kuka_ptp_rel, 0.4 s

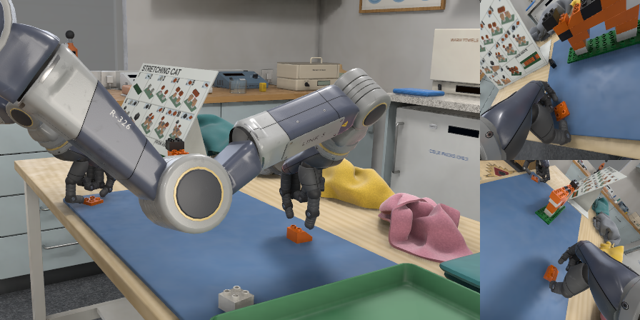R joints 11 53 -16 54 51 -100 -77, 577 -130 52, 0 0 -100, 3 100 0, 25, tips 15 19 125, 15 75 126, 7 43 75, -10 40 66, -21 39 59. L joints 92 51 -132 135 -2 -89 81, 325 233 12, 1 0 -100, -90 -43 -1, 27, tips 16 -18 106, 16 -76 108, 6 -44 74, -10 -40 66, -21 -39 60. Torso joints 536. Base. Camera 44 -829 338, 50 84 -22, 86 -51 2

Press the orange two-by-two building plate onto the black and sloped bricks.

L: PTP_REL {A1 0.06, A2 -0.03, A3 -0.58, A4 -0.39, A5 -0.43, A6 0.39, A7 0.36}
L: GRIP(27.4)
